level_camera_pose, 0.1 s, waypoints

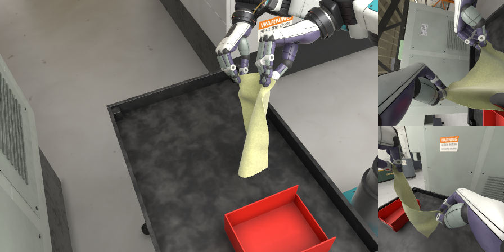R 88 611 708, 25 78 -57, -88 -7 -48, 0, tips 18 50 120, 20 63 122, 4 47 123, -12 50 119, -28 52 107. L 124 507 572, -34 73 -60, 94 21 -28, 0, tips 15 -44 122, 21 -54 121, 3 -48 123, -12 -48 119, -28 -50 106. Camera 1698, -6 74 67, 100 8 0
R522653427525578443412493452000t500500500i500500500m500500500r500500500l500500500 L531627393466573440594521472000t500500500i500500500m500500500r500500500l500500500

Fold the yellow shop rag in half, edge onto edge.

R522650432504590457411484458000t500516491i500490498m500493497 L535634391467585458594532492001t503478489i500513496m501506497l500499500
